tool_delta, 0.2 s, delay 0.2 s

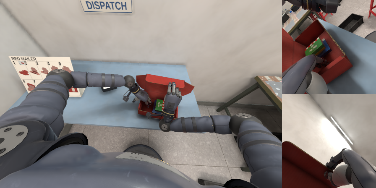R 167 399 341, 25 -7 96, -2 -100 -7, 0, tips 14 41 124, 22 52 125, 6 53 125, -10 43 56, -22 42 51. L 0 614 344, -12 99 5, -96 -13 26, 96, tips 15 12 123, 21 -104 125, 4 -106 125, -13 -107 121, -28 -104 102. Base. Camera 1439, 0 82 58, 100 0 0

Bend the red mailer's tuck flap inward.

R500509506513500500501t500498500i500502500m500502500r500500500l500500500 L501503507497501500500t500500500i500498500m501503502r500500500l500500500 B500500500
